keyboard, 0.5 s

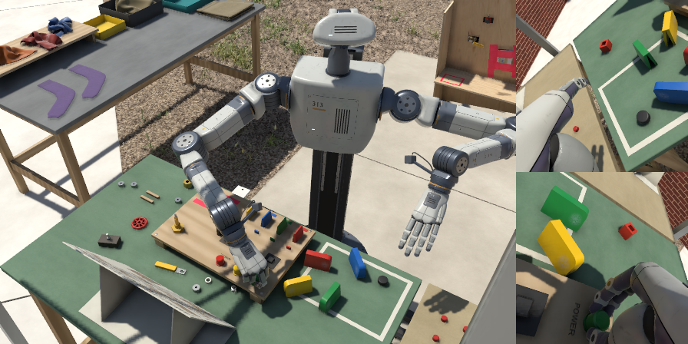R -36 1110 823, 0 100 1, 66 1 -75, 14, tips 14 31 124, 24 59 125, 6 62 125, -10 43 56, -22 42 51. L 423 1006 894, 0 100 0, 58 0 82, 96, tips 17 31 114, 27 -143 97, 4 -154 102, -18 -145 97, -38 -123 85. Base. Camera 2013, -2 65 76, 100 3 0

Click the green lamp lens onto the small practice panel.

R> a1 r2 z12 thumb -2 -25 6 index 1 17 3 middle 0 16 3 ring 0 -1 1
